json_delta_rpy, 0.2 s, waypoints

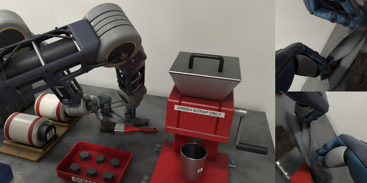R 768 -307 40, 10 2 -99, 92 38 10, 0, tips 14 33 105, 20 41 105, 3 39 106, -10 38 102. L 796 -204 34, 47 9 -88, -87 21 -45, 0, tips 12 -32 105, 18 -42 105, 3 -41 107, -10 -38 103. Camera -31 -596 580, 85 27 -45, 30 -95 1

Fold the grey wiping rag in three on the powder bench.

{"right": {"position": {"x": 2.2, "y": -1.1, "z": 2.0}, "rotation": {"roll": -0.1, "pitch": 0.5, "yaw": 1.3}, "thumb": {"thumb_x": 0.2, "thumb_y": 17.1, "thumb_z": -6.6}, "index": {"index_x": -2.6, "index_y": -8.3, "index_z": -3.2}, "middle": {"middle_x": 0.9, "middle_y": -5.7, "middle_z": -3.1}, "ring": {"ring_x": 0.0, "ring_y": 0.4, "ring_z": -0.1}}, "left": {"position": {"x": 1.4, "y": 1.4, "z": 1.8}, "rotation": {"roll": -0.4, "pitch": 3.2, "yaw": -0.8}, "thumb": {"thumb_x": 1.0, "thumb_y": -1.5, "thumb_z": -2.0}, "index": {"index_x": 0.0, "index_y": -5.0, "index_z": 0.5}, "middle": {"middle_x": 0.0, "middle_y": -5.5, "middle_z": -1.0}, "ring": {"ring_x": -1.0, "ring_y": -10.5, "ring_z": 0.5}}}
